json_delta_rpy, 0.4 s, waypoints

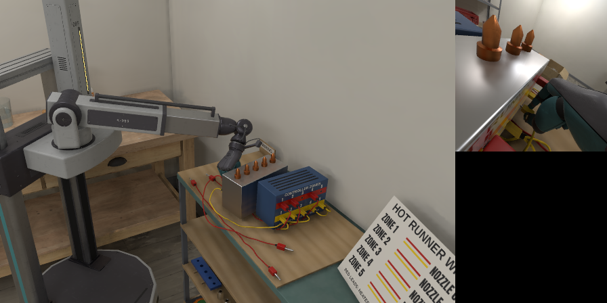R 639 197 914, 21 -16 -96, -30 -95 9, 0, tips 15 42 122, 16 63 122, 7 32 70, -8 29 64, -17 31 57. Base. Camera 1206 -1182 1884, -35 80 -48, 92 40 1

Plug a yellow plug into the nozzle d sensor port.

{"arm": {"position": {"x": 6.0, "y": -1.7, "z": -0.9}, "rotation": {"roll": -0.1, "pitch": 0.0, "yaw": 0.2}, "thumb": {"thumb_x": 5.4, "thumb_y": 39.7, "thumb_z": -27.3}, "index": {"index_x": 9.3, "index_y": -46.8, "index_z": -26.1}, "middle": {"middle_x": 0.1, "middle_y": -0.2, "middle_z": -0.1}, "ring": {"ring_x": 0.2, "ring_y": 0.4, "ring_z": -1.1}, "little": {"little_x": 0.9, "little_y": 0.1, "little_z": 0.8}}, "base": {"forward": 0.0, "left": -0.1, "turn_left": 0.0}}
